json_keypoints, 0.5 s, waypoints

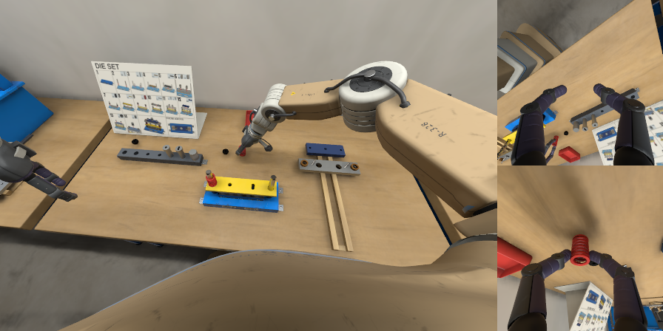R 538 -53 47, 28 29 -91, -72 70 0, 24, tips 0 -21 145, 0 20 146. L 327 400 235, 0 0 -100, 70 71 0, 42, tips 0 29 146, 0 -29 147. Base. Head -9 56. Camera 90 -9 597, 54 -9 -83, -15 -99 0
{"right": {"points": [504.3, -87.9, 156.5, 554.2, -68.0, 46.9, 522.5, -37.1, 47.0], "thumb": [0.0, -20.9, 145.4], "index": [0.0, 20.0, 146.0]}, "left": {"points": [326.8, 400.1, 355.0, 348.9, 422.0, 235.1, 305.4, 378.0, 235.0], "thumb": [0.0, 29.4, 145.5], "index": [0.0, -29.1, 146.6]}, "base": [0.0, 0.0, 0.000], "head": [-0.152, 0.983]}

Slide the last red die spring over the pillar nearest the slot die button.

{"right": {"points": [456.0, -103.7, 240.4, 500.5, -78.7, 130.8, 479.4, -58.1, 130.9], "thumb": [0.0, -8.9, 141.0], "index": [0.0, 1.4, 138.6]}, "left": {"points": [326.7, 400.0, 355.1, 348.9, 422.1, 235.2, 305.2, 377.9, 235.1], "thumb": [0.0, 29.8, 145.5], "index": [0.0, -29.8, 146.5]}, "base": [-0.1, -0.2, 0.000]}
